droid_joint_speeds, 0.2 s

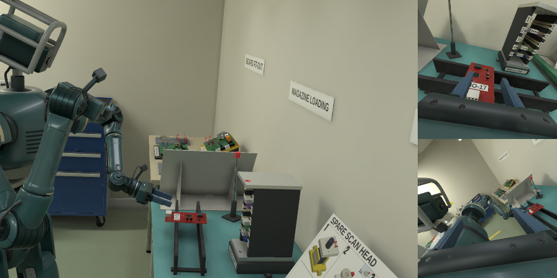R joints 55 26 -3 117 -56 86 11, 316 -96 588, -24 96 -12, 89 17 -42, 110. L joints 13 81 -74 123 -45 -68 -53, 383 407 143, 91 28 -31, 29 -96 1, 60. Torso joints 501. Base. Camera 906 -1201 798, -23 95 -23, 97 25 8

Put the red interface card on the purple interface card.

[0.00, 0.00, 0.00, 0.00, 0.00, 0.00, 0.00, 0.00, -0.29, 0.10, -0.19, -0.11, -0.50, -0.18, 0.46, 0.45, 0.000, 0.000, 0.000, 0.00]
